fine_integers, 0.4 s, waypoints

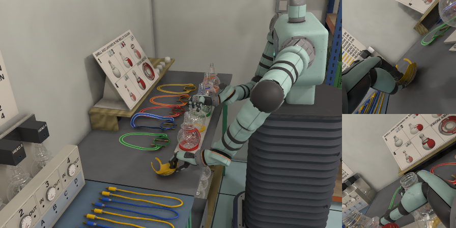R 442 121 939, 45 88 -14, 89 -46 -1, 22, tips 13 -9 104, 16 28 63, 5 25 65. L 457 420 831, 50 -7 -87, -86 12 -50, 0, tips 12 -34 104, 19 -42 105, 7 -43 104. Base. Camera 261 1410 1596, 18 -87 -47, -98 -18 -5
44193,12116,93856,-16745,-10160,-14525,2218,1295,-862,10383,1603,2761,6319,467,2472,6461,45667,41971,83101,-18012,20686,-5553,0,1210,-3418,10350,1902,-4175,10534,703,-4349,10394,0,0,0

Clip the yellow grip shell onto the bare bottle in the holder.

44147,12155,95036,-16742,-10164,-14532,2372,1287,-869,10383,1667,3018,5746,470,2606,5912,45679,41999,84318,-18010,20684,-5554,0,1616,-5661,9218,1602,-2875,9834,403,-3349,9894,0,-8,0
